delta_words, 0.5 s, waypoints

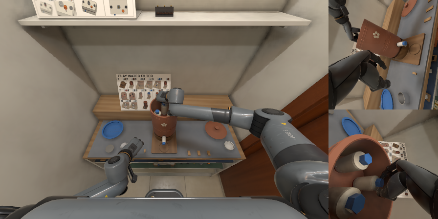R 3 537 516, 22 86 45, -88 -3 48, 16, tips 16 24 123, 26 69 125, 6 43 72, -13 41 63. L -165 620 238, -30 89 34, -58 12 -81, 20, tips 17 -21 124, 26 -72 125, 6 -44 74, -13 -40 66. Base. Head 0 50. Camera 873, 0 77 64, 100 0 0

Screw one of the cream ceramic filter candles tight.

R left 1 near 1 ccw 35 open 1t500500500i500499500m500500502r500499504 L right 0 open 1t500501500i500499500m500500500r500499499 E501500
